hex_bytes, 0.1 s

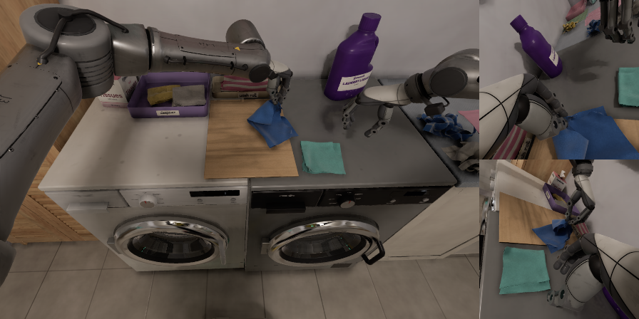R 327 427 485, -4 100 3, -78 -5 62, 39, tips 14 23 134, 25 79 135, 7 79 135, -11 79 131. L 116 428 620, 4 100 3, -79 5 -60, 0, tips 18 -45 133, 24 -59 136, 6 -60 135, -11 -54 131. Base. Head 0 49. Camera 545, 0 76 66, 100 0 0

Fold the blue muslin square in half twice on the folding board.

8008008008008008009E280080080080080080080080080080080080083D80082F8007F87D1FFF800800800800800800800800800800800800800800800800800
